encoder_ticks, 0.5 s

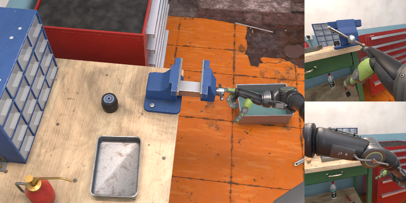R joints 78 49 31 37 57 -75 -74, 547 -302 862, 9 86 -50, 95 8 31, 69, tips 16 -2 113, 23 127 92, 5 40 86, -12 37 83, -23 36 77. Torso joints 780. Camera 95 349 2057, 45 -32 -83, -61 -80 -3
2933,2607,2402,2470,2696,1193,1202,69,16,-2,113,23,127,92,5,40,86,-12,37,83,-23,36,77,780

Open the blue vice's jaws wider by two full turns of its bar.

3327,2775,2276,2808,2522,1337,1233,73,16,-2,113,39,136,80,5,40,86,-12,37,83,-23,36,79,780
